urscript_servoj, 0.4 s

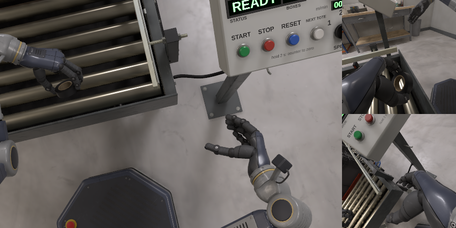R joints -11 23 32 100 40 -101 38, 489 -112 336, -10 91 -40, 88 -11 -47, 86, tips 15 -4 124, 21 97 126, 4 97 125, -12 98 122, -28 98 106. L joints 58 29 -22 74 66 -115 -54, 390 314 239, -29 -46 -84, -70 70 -14, 54, tips 16 -12 124, 24 -81 125, 7 -81 126, -10 -42 56, -22 -41 51. Torso joints 500. Camera 369 -58 1107, 12 9 -99, 52 -85 -1
servoj([-0.1890, 0.3935, 0.5577, 1.7502, 0.7046, -1.7622, 0.6586]) # right
rq_move(27) # right
set_thumb([0.015, -0.004, 0.124]) # right
set_index([0.021, 0.097, 0.126]) # right
set_middle([0.004, 0.097, 0.125]) # right
set_ring([-0.012, 0.098, 0.122]) # right
set_little([-0.028, 0.098, 0.106]) # right
servoj([1.0154, 0.5116, -0.3814, 1.2908, 1.1592, -2.0107, -0.9425]) # left
rq_move(111) # left
set_thumb([0.016, -0.012, 0.124]) # left
set_index([0.024, -0.081, 0.125]) # left
set_middle([0.007, -0.081, 0.126]) # left
set_ring([-0.010, -0.042, 0.056]) # left
set_little([-0.022, -0.041, 0.051]) # left
set_torso([0.500])

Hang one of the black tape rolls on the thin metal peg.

servoj([-0.2458, 0.3076, 0.6213, 1.7097, 0.8498, -1.6544, 0.7348]) # right
rq_move(26) # right
set_index([0.021, 0.098, 0.125]) # right
servoj([1.0884, 0.5404, -0.5859, 1.4372, 1.4865, -1.8846, -0.7252]) # left
rq_move(150) # left
set_thumb([0.017, -0.033, 0.121]) # left
set_index([0.023, -0.071, 0.125]) # left
set_middle([0.006, -0.069, 0.123]) # left
set_ring([-0.011, -0.042, 0.056]) # left
set_little([-0.021, -0.041, 0.052]) # left
